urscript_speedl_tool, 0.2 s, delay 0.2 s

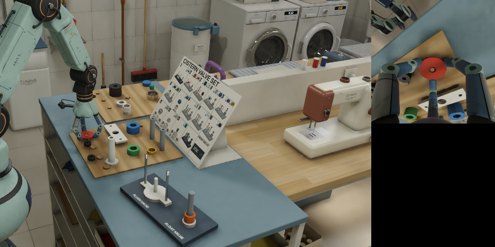R -326 879 1477, 0 100 0, 56 0 83, 51, tips 0 -34 146, 29 17 146, -28 16 146. Base. Camera 902, 3 48 88, 100 -6 0

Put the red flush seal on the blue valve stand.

speedl(in_tool([0.003, 0.004, -0.072, 0.00, 0.01, -0.05]), a=5)
rq_move(190)
set_thumb([0.000, 0.000, 0.000])
set_index([0.000, 0.000, 0.000])
set_middle([0.000, 0.000, 0.000])
set_base([0.000, 0.000, 0.00])
